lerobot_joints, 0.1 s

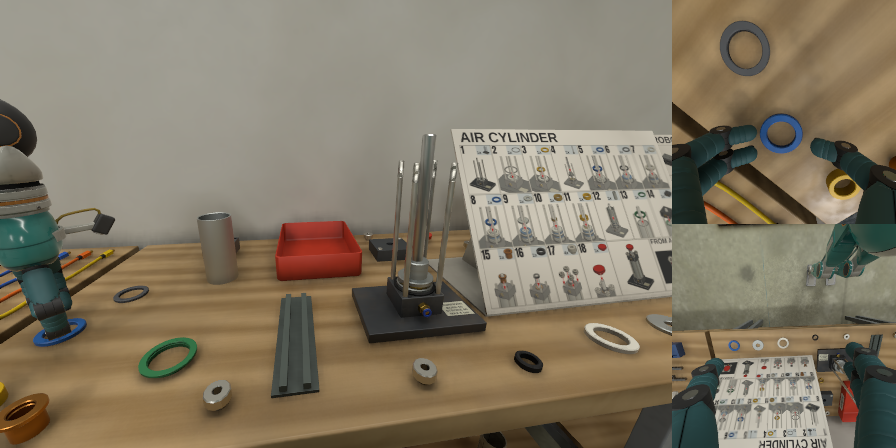R joints 18 143 -3 106 -37 85 102, 306 -393 362, 2 0 -100, 0 100 0, 126, tips 0 -75 146, 12 74 147, -12 74 147. L joints 86 60 -93 77 -81 68 -105, 533 302 20, 0 0 -100, -74 -67 0, 51, tips 0 35 133, 12 -34 134, -12 -34 133. Torso joints 487. Base. Head -9 17. Camera 200 -14 240, 94 -14 -30, -15 -99 0
{"right_j1.pos": 18.4, "right_j2.pos": 143.4, "right_j3.pos": -3.5, "right_j4.pos": 105.5, "right_j5.pos": -36.8, "right_j6.pos": 85.3, "right_j7.pos": 101.9, "right_grip.pos": 100, "right_thumb_x.pos": 0.0, "right_thumb_y.pos": -74.9, "right_thumb_z.pos": 145.6, "right_index_x.pos": 11.5, "right_index_y.pos": 73.6, "right_index_z.pos": 146.7, "right_middle_x.pos": -11.5, "right_middle_y.pos": 73.6, "right_middle_z.pos": 146.7, "left_j1.pos": 86.4, "left_j2.pos": 59.8, "left_j3.pos": -93.4, "left_j4.pos": 77.2, "left_j5.pos": -80.6, "left_j6.pos": 68.4, "left_j7.pos": -104.6, "left_grip.pos": 41, "left_thumb_x.pos": 0.0, "left_thumb_y.pos": 34.6, "left_thumb_z.pos": 132.6, "left_index_x.pos": 11.5, "left_index_y.pos": -34.1, "left_index_z.pos": 133.6, "left_middle_x.pos": -11.5, "left_middle_y.pos": -33.8, "left_middle_z.pos": 133.2, "t1.pos": 487.3, "forward.pos": 0.0, "left.pos": 0.0, "turn_left.pos": 0.0, "pan.pos": -8.7, "tilt.pos": 17.2}

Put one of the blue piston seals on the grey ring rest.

{"right_j1.pos": 18.3, "right_j2.pos": 143.4, "right_j3.pos": -3.4, "right_j4.pos": 105.5, "right_j5.pos": -36.8, "right_j6.pos": 85.3, "right_j7.pos": 101.9, "right_grip.pos": 100, "right_thumb_x.pos": 0.0, "right_thumb_y.pos": -74.9, "right_thumb_z.pos": 145.6, "right_index_x.pos": 11.5, "right_index_y.pos": 73.6, "right_index_z.pos": 146.8, "right_middle_x.pos": -11.5, "right_middle_y.pos": 73.6, "right_middle_z.pos": 146.8, "left_j1.pos": 86.2, "left_j2.pos": 59.1, "left_j3.pos": -95.1, "left_j4.pos": 76.6, "left_j5.pos": -80.2, "left_j6.pos": 66.7, "left_j7.pos": -104.9, "left_grip.pos": 41, "left_thumb_x.pos": 0.0, "left_thumb_y.pos": 34.7, "left_thumb_z.pos": 132.5, "left_index_x.pos": 11.5, "left_index_y.pos": -33.6, "left_index_z.pos": 133.0, "left_middle_x.pos": -11.5, "left_middle_y.pos": -33.1, "left_middle_z.pos": 133.3, "t1.pos": 487.5, "forward.pos": 0.1, "left.pos": -0.1, "turn_left.pos": 0.0, "pan.pos": -8.7, "tilt.pos": 17.2}
